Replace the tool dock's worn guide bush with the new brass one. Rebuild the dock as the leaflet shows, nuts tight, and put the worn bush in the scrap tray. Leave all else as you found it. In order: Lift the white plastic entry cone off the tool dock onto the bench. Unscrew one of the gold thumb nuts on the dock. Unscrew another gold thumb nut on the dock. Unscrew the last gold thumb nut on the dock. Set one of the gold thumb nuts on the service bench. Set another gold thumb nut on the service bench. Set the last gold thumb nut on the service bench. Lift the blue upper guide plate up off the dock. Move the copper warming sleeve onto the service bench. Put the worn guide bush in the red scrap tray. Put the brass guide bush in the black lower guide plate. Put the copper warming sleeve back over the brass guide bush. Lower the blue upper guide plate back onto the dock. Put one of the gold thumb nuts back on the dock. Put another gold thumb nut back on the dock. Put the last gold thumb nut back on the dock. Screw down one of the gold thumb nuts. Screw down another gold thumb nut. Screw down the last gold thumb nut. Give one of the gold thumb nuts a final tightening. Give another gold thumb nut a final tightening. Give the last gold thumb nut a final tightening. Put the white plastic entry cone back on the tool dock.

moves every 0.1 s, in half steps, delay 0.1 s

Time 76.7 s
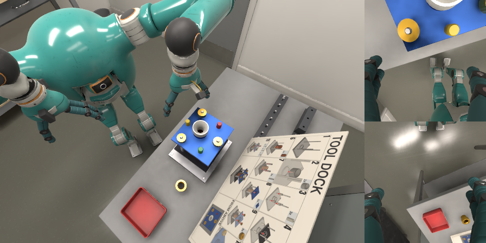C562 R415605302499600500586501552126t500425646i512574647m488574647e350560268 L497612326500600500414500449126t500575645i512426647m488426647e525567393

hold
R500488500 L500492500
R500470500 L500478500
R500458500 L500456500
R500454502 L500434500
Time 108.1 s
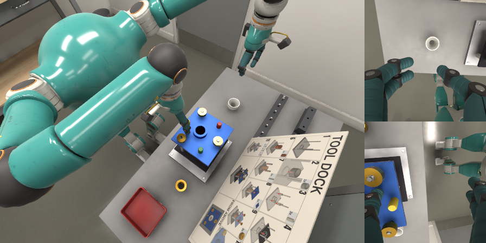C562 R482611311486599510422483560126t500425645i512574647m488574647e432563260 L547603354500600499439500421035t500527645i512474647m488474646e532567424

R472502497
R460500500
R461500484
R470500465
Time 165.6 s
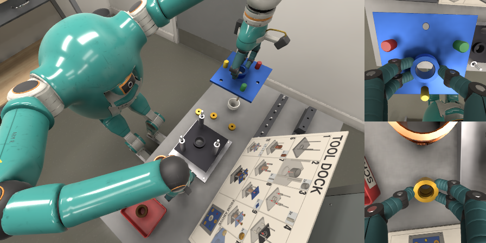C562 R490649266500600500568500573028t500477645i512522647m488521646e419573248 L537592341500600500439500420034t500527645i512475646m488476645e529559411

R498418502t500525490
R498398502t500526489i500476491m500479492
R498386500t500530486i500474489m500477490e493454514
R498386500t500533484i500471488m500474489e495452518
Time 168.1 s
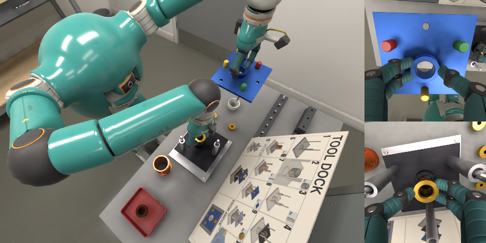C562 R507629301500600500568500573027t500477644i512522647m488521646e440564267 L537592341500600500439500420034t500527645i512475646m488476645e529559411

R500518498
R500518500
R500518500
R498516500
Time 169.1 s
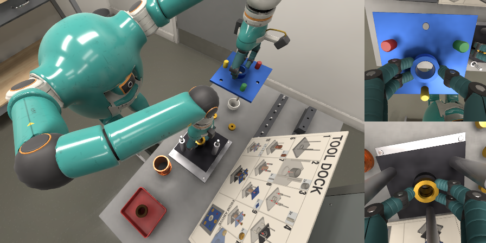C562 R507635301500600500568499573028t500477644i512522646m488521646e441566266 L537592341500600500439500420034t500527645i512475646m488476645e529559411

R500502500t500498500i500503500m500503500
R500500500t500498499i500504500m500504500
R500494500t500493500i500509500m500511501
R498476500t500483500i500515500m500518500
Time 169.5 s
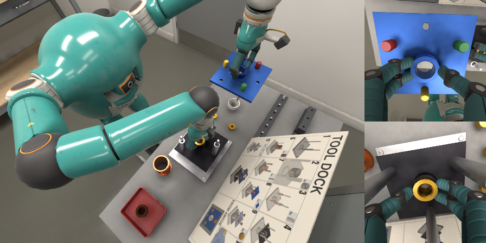C562 R507635301500600500568500573035t500473645i512525647m488524646e441566266 L537592341500600500439500420034t500527645i512475646m488476645e529559411

R498454500t500487501m500514500e494474508
R500424500e491460514
R498402500t500499500
R490398496i500501500
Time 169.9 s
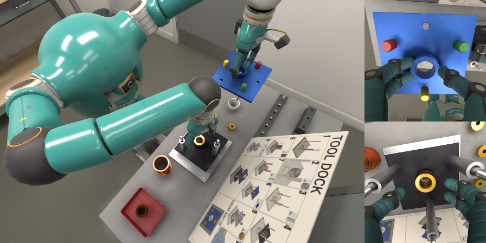C562 R507622301500600500568500573062t500459645i512539647m488538646e439559269 L537592341500600500439500420034t500527645i512475646m488476645e529559411

R480406491
R455432476e455466484
R428460461
R414482452
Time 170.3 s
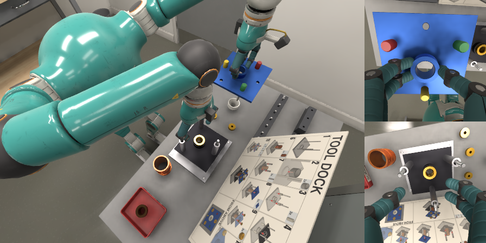C562 R500604297500600500568500573062t500460645i512539647m488539646e429552265 L537592342500600499439499420034t500527645i512475646m488476645e529559411

R410496450
R412506452e414504452
R420518455e420506461
R443546468498498502500
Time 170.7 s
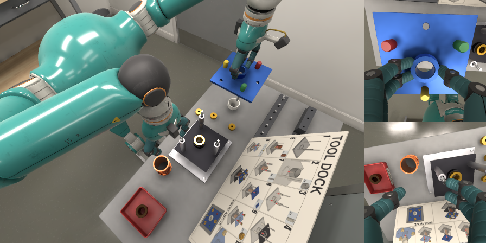C562 R480604286501600500568500573062t500460645i512539647m488539646e410553254 L537592341500600499439499420034t500527645i512475646m488476645e529559411

R467574481
R488594491
R498600496e503532484
R500582500
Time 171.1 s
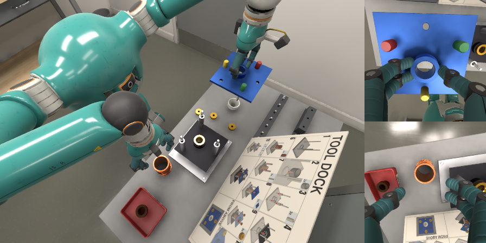C562 R474621282500600500568501574062t500460645i512539647m488539646e407560249 L537592341500600499439499420034t500527645i512475646m488476645e529559411

R500556500
R500530500
Lt500460480m500529489
hold
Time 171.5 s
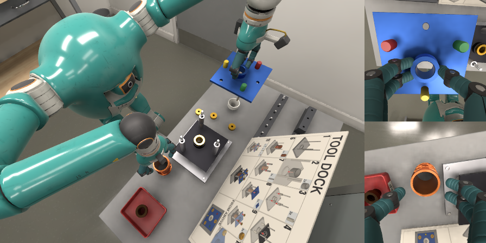C562 R474632282500600500568501574062t500460645i512539647m488539646e409563248 L537592341500600500439500420034t500527645i512475646m488476645e529559411

hold
R498518498
R498538498
R500544498500502500500
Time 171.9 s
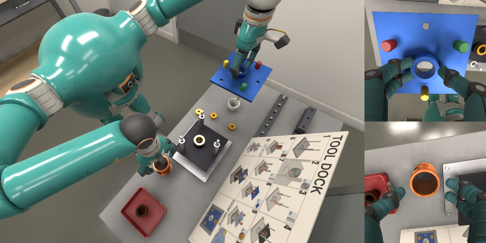C562 R474634282500600500568501574062t500460645i512539647m488539646e409565247 L537592341500600499439500420034t500527645i512475646m488476646e529559411

R502538500
R500522500
R498508500
hold
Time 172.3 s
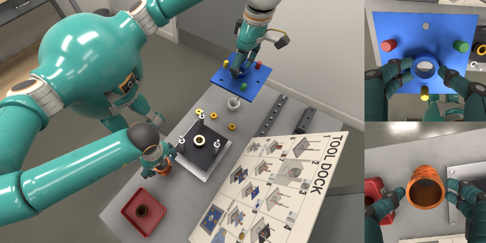C562 R474641282500600500568500573062t500460645i512539647m488539646e410567247 L537592341500600500439500420034t500527645i512475646m488476646e529559411

hold
Rt500504500i500496500m500496500
Rt500505500i500495500m500495500
Rt500505500i500495500
Rt500505500i500495500m500495500
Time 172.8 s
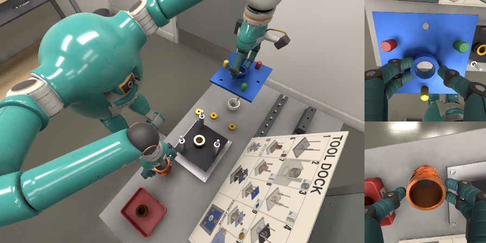C562 R474641282500600500568500573056t500463645i512536647m488536646e410567246 L537592341500600500439500420034t500527645i512475646m488476646e529559411

Rt500505500i500495500m500495500
Rt500505500i500495500m500495500
Rt500501500i500499500m500499500
Rt500514497i500489498m500490498
Rt500528490i500478494m500479494
Rt500537484i500471490m500471491
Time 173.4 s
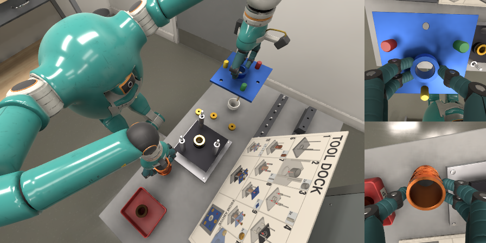C562 R474641282500600500568500573047t500468645i512532647m488532646e410567247 L537592341500600500439500420034t500527645i512475646m488476646e529559411

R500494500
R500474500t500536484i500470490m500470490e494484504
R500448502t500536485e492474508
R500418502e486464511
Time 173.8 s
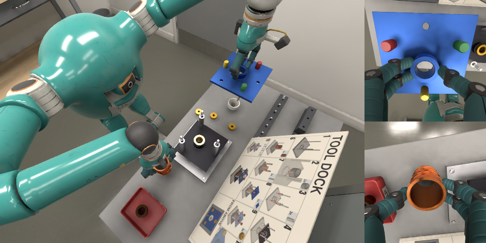C562 R474636282500600500568500573045t500469645i512531646m488531646e409564247 L537592341500600500439500420034t500527645i512475646m488476646e529559411

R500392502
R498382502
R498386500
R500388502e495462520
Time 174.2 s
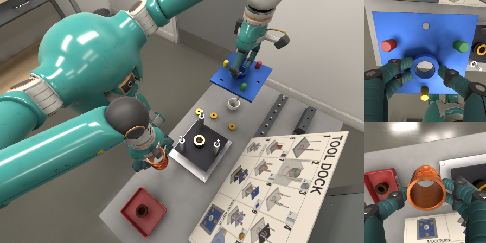C562 R474612282500600500568500573045t500469645i512531646m488531646e406557250 L537592341500600500439500420034t500527645i512475646m488476646e529559411

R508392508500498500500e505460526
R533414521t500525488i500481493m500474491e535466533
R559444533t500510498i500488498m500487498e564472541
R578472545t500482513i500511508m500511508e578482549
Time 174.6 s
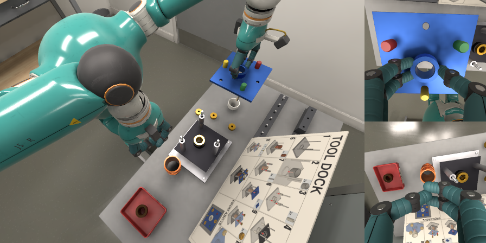C562 R481593286500600500568500573000t500501634i512505639m488505639e413549258 L537591341500600500439500420034t500527645i512475646m488476646e529558411

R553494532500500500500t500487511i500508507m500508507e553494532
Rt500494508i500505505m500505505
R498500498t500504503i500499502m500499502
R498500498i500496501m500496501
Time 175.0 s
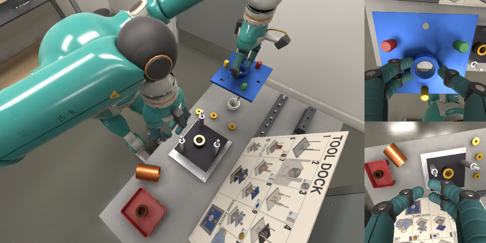C562 R488592290500600500568500573003t500491645i512512647m488512647e420548262 L537592341500600500439500420034t500527645i512475646m488476646e529559411

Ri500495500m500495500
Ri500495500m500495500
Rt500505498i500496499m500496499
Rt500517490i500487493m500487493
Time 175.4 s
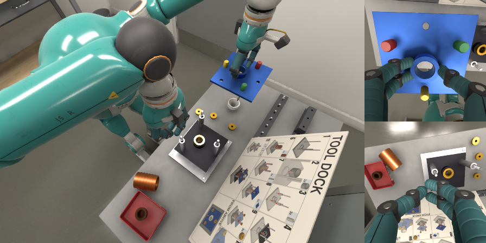C562 R488592290500600500568500573000t500495645i512507647m488507647e420548262 L537592341500600500439500420034t500527645i512475646m488476646e529559411

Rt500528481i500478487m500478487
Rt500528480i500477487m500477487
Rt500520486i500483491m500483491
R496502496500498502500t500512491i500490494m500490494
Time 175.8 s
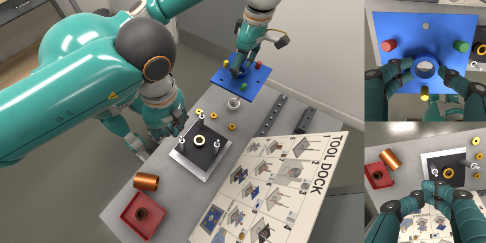C562 R488592290500600500568500573000t500503641i512502644m488502644e420548262 L537592341500600500439500420034t500527645i512475646m488476646e529559411

R491506488502496504500t500490500i500509501m500509501
R483514477506490506500t500466504i500530503m500530503
R472524463508484510500t500460504i500533503m500535503
R464532453511478514500t500464503i500531502m500531502
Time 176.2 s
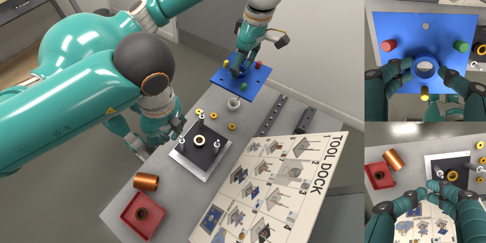C562 R484596285495600503562501578029t500477645i512523647m488523647e418551258 L537592341500600499439499420034t500527645i512475646m488476646e529559411

R460534448511476516500t500481500
R462536448511476516500t500493500e481524477
R464542451511476518500i500503500m500502500
R468548457511478522500
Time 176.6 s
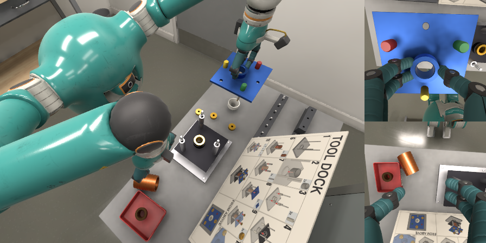C562 R475604274482598510547500589063t500459645i512540647m488540647e414558252 L537592341500600499439499420034t500527645i512475646m488476646e529559411

R474556461511478526500i500499500
R481564469511478528500e524528497
R485570479509480528500e534518507
R491572488509484530500e545514516
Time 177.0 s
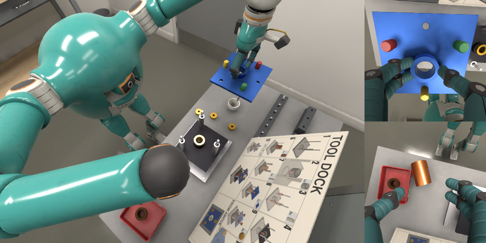C562 R470617267460591513532500595063t500459645i512539647m488540647e419564251 L537592341500600500439500420034t500527645i512475646m488476646e529559411

R498574494509486530500e557524520
R502574498507486528500e561528523
R504574500505486528500e561534527
R504560500505490524500e557530530
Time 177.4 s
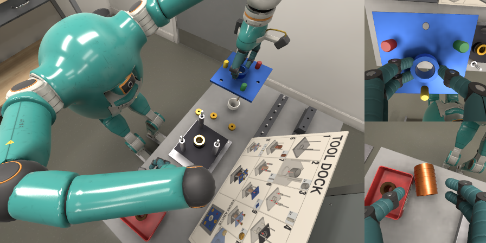C562 R469633266440579513522500598063t500459645i512539647m488540647e432570257 L537592341500600500439500420034t500527645i512475646m488476646e529559411

R500542502503492516500e537522520
R500522502500496508500e521510513
Re508506504
hold
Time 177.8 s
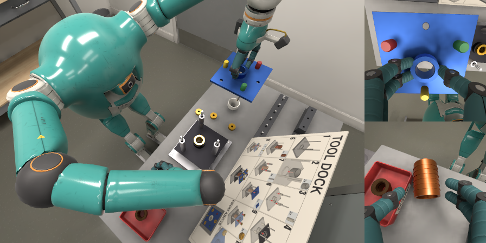C562 R469639267433573512518500598063t500459645i512539647m488540647e438573260 L537592341500600499439500420034t500527645i512475646m488476646e529559411

hold
hold
hold
R496514500
R492528502500498500500
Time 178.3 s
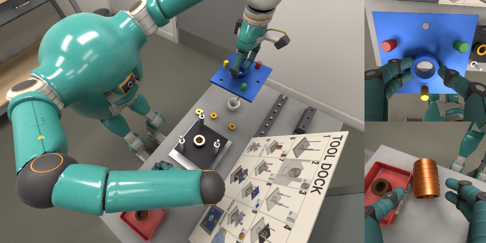C562 R469639267433573512518500598063t500459645i512539647m488540647e437574259 L537592341500600500439500420034t500527645i512475646m488476646e529559411

R490536504
R490538504
R490534502e500508498
R492526500
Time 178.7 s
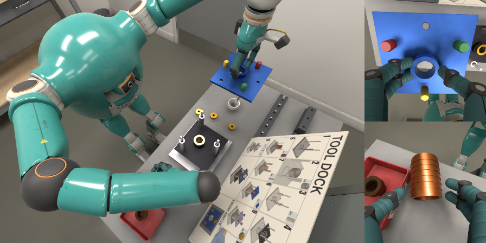C562 R467647267433573512517500598063t500459645i512539647m488540647e437577258 L537592341500600500439500420034t500527645i512475646m488476646e529559411

R496514502
hold
hold
hold
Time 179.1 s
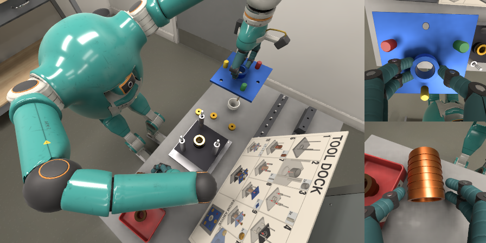C562 R466650268433573512517500598063t500460645i512539647m488540647e437578258 L537592341500600500439500420034t500527645i512475646m488476646e529559411

Rt500505500i500495500m500495500
hold
Rt500505500i500495500m500495500
Rt500505500i500495500m500495500
Rt500505500i500495500m500495500
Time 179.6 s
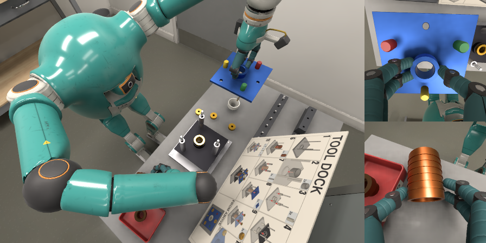C562 R466650268433573512517500598052t500465645i512534647m488534647e437578258 L537592341500600500439500420034t500527645i512475646m488476646e529559411

Rt500505500i500500499m500494500
Rt500506499i500494499m500495499
Rt500521494i500483496m500484496 Lt500460479i500532486
Rt500533487i500472492m500473492
Rt500536484i500470490m500471490
R500494500500500498500t500537484i500469490m500470490
R500486500500500494500
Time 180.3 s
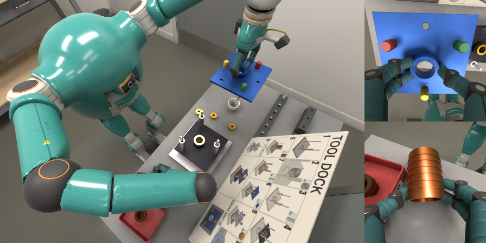C562 R466650268433573512517500598046t500469645i512532646m488532647e437577258 L537592341500600500439500420034t500526645i512475646m488476646e529559411

R500478502498500490500
R502472504498500490500
R504466504497500482500
R508458504495500470500
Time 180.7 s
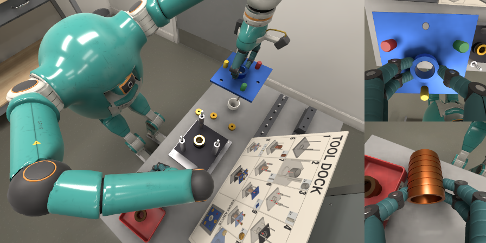C562 R467646268439578511517500598046t500469645i512532646m488531646e432572256 L537592341500600500439500420034t500526645i512475646m488476646e529559411

R508460502492500458500
R510470502490500452500e425454477
R512480501490500448500e419462477
R514486499492500446500e417474478
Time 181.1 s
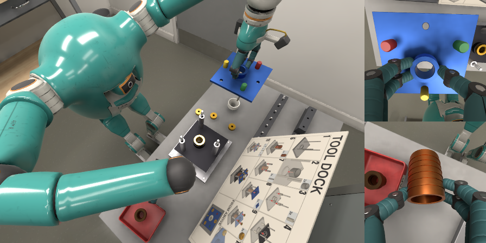C562 R470640268468594505517501599046t500469645i512532646m488531646e416562251 L537592341500600499439499420034t500526645i512475646m488476646e529559411

R512490499492500446500e415486478
R512490497490500446500e417496480
R512492497490500446500e419502483
R512492497490500446500e421508485
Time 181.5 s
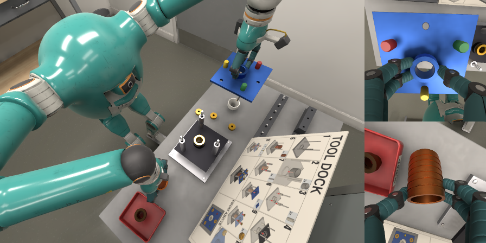C562 R474638268509600498517501599046t500469645i512532646m488531646e398561246 L537592341500600500439499420034t500526645i512475646m488476646e529559411

R512494499490502446500e427516487
R512494499492500446500e429522489
R510498498492500446500e436528491
R512496495490500448500
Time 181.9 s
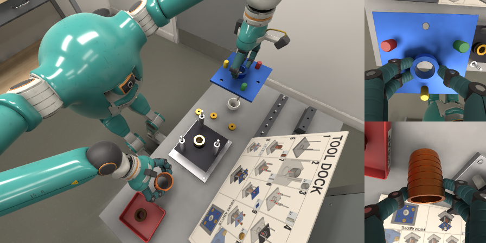C562 R478637268548587491517500598046t500469645i512532646m488531646e382566244 L537592341500600500439499420034t500526645i512475646m488476646e529559411

R510498500492500456500
R506498502495500470500
R504496500495500482500
hold
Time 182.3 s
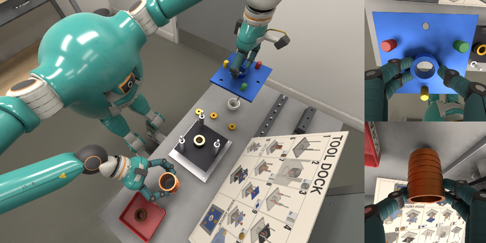C562 R480637268571569488517500598046t500469645i512532646m488531646e376571242 L537592341500600500439500420034t500526645i512475646m488476646e529559411

hold
hold
hold
R498508500
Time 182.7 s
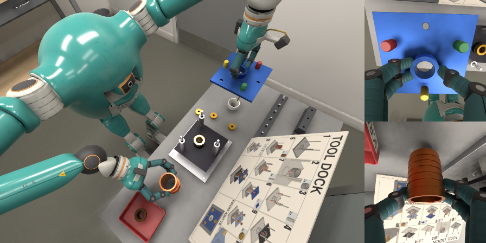C562 R481637268572568487518500598046t500469645i512532646m488531646e376571242 L537592341500600500439500420034t500526645i512475646m488476646e529558411

R498520500
R498524500
R500520500
R500512502
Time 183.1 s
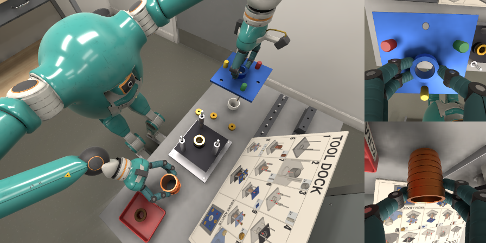C562 R481641268572568487517500598046t500469645i512532646m488531646e378573241 L537592341500600500439500420034t500526645i512475646m488476646e529558411

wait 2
R496504500
R496506500t500528490i500476494m500478494
R496504500t500510498i500492499m500492499
R496502500t500499500i500501500m500501500
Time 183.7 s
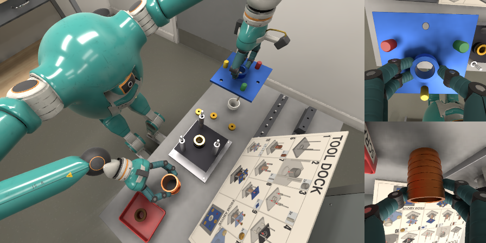C562 R481642268572568487517500598046t500469645i512532646m488531646e378573241 L537592341500600500439500420034t500526645i512475646m488476646e529559411

Rt500498500i500502500m500502500
R498500500t500497500i500503500m500503500
Rt500497500i500504500m500504500
R500496500500502502500t500492500i500507500m500508500
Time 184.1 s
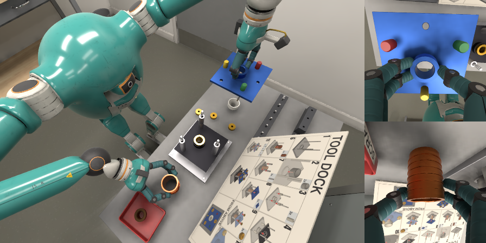C562 R481642268572568487517500598052t500465645i512535646m488534647e378573241 L537592341500600500439500420034t500526645i512475646m488476646e529559411

R502496500503510512500i500505500
R504498502507518526500
R506498502512526538500m500502499
R508496502516532543500e581454519
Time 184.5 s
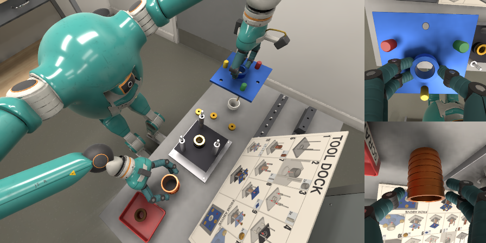C562 R481642267561578483527500596065t500458645i512540646m488541647e387568242 L537592341500600500439500420034t500526645i512475646m488476646e529558411

R508496502520534545500
R506496502522534545500
R506498502526534545500
R506500502528534541500
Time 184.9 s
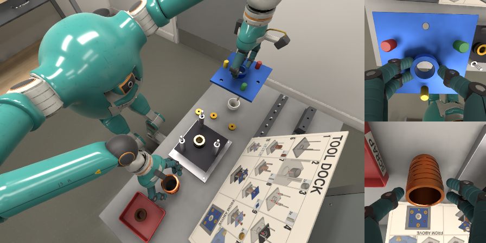C562 R482641267526595484551500586066t500458645i512540646m488541646e404562247 L537592341500600500439500420034t500526645i512475646m488476646e529559411

R504500502528530535500
R504498500523522527500
R502500500513512515500
R500500500504504504500
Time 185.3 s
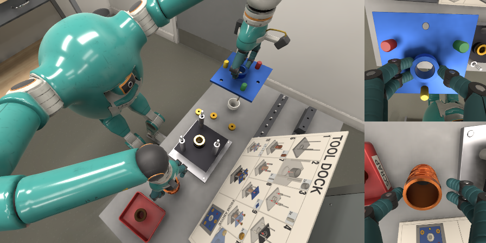C562 R482641267501600499567500574066t500458645i512540646m488541646e412564249 L537592341500600500439500420034t500526645i512475646m488476646e529559411

hold
hold
hold
hold
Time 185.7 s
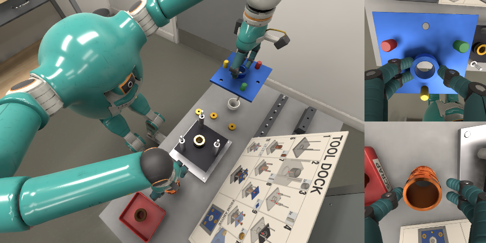C562 R482641267500600500568500574066t500458645i512540646m488541646e412564249 L537592341500600500439500420034t500526645i512475646m488476646e529559411

hold
R500500498
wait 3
R496500498
R494500496
R496500496
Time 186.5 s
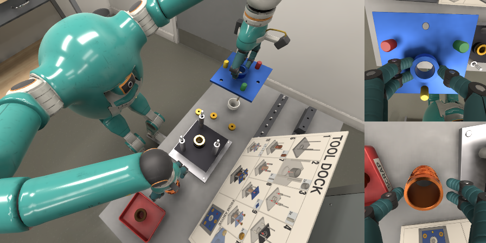C562 R482641267500600500568500574066t500458645i512540646m488541646e411564248 L537592341500600500439500420034t500526645i512475646m488476646e529559411

hold
hold
Rt500505500i500496500m500496500
Ri500495500m500495500
Rt500505500
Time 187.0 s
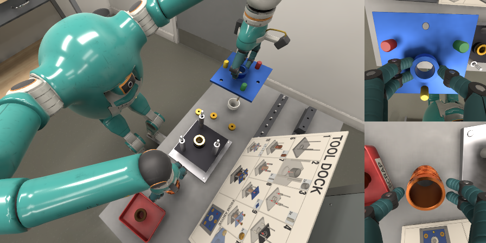C562 R482641266500600500568500574060t500461645i512538646m488539646e411564248 L537592341500600500439500420034t500526645i512475646m488476646e529559411

Rt500505500i500495500m500495500
Rt500505500i500495500m500495500
Rt500505500i500495500
Rt500504500i500495500m500496500
